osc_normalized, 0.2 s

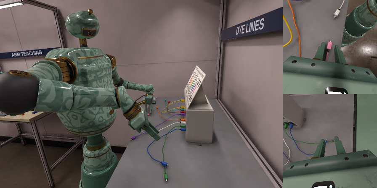R 446 -236 205, 60 16 -78, 26 -97 0, 30. L 282 378 29, 1 -61 -79, -100 -3 0, 30. Base. Camera 538 -751 528, -25 93 -28, 97 24 -8

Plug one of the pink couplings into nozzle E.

[0.000, 0.000, 0.000, 0.000, 0.000, 0.000, 0.46, 0.000, -0.007, -0.034, -0.007, 0.003, 0.012, 0.46, 0.000, 0.000, 0.000]
